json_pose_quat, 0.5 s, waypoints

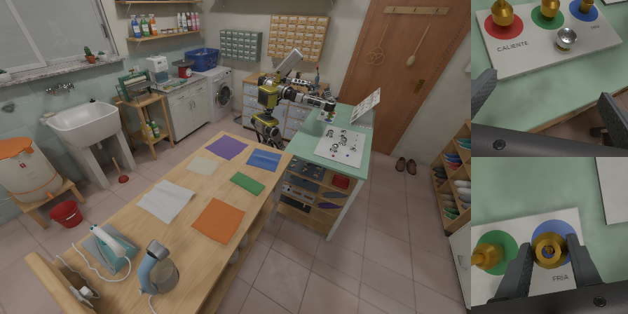R 420 -387 945, 18 -36 -91, -89 -45 0, 37. L 519 -142 952, -11 -77 -63, -99 14 0, 110. Base. Camera -1332 -1322 1797, 44 64 -63, 83 -56 1
{"right": {"position": [0.420, -0.387, 0.945], "rotation": [0.109, 0.832, -0.515, 0.178], "gripper": 0.037}, "left": {"position": [0.519, -0.142, 0.952], "rotation": [0.325, 0.590, -0.683, 0.281], "gripper": 0.110}, "base": [0.000, 0.000, 0.000]}

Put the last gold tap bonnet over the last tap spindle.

{"right": {"position": [0.421, -0.387, 0.938], "gripper": 0.031}}
